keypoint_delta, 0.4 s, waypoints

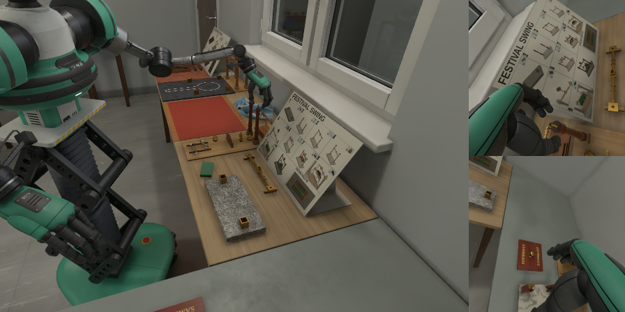R -305 439 335, 0 100 0, 99 0 -15, 96, tips 15 -12 123, 21 106 124, 4 106 125, -13 107 122, -28 104 102. L 107 491 1083, 0 100 0, -85 0 53, 38, tips 15 -21 124, 24 -73 125, 7 -74 125, -10 -41 66, -22 -39 60. Base. Camera 697, 1 58 82, 100 -1 0

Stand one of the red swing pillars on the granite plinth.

R500500500 L500533500500501501500501501t500500500i500500500m500500500r500500500l500501499 B500500500
